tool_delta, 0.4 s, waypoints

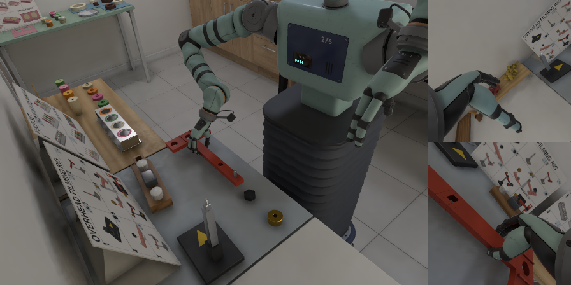R -110 709 811, 0 100 0, -81 0 -59, 27, tips 12 18 104, 20 57 105, 5 57 105. L 222 304 381, 0 100 0, 76 0 65, 81, tips 13 10 103, 20 -89 104, 5 -90 105. Base. Camera 761, -6 64 76, 100 9 0

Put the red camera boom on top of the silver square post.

R570551394500498495485t502519495i499490498m500491497 L500500500500500500500i500500500m500500500 B500500500
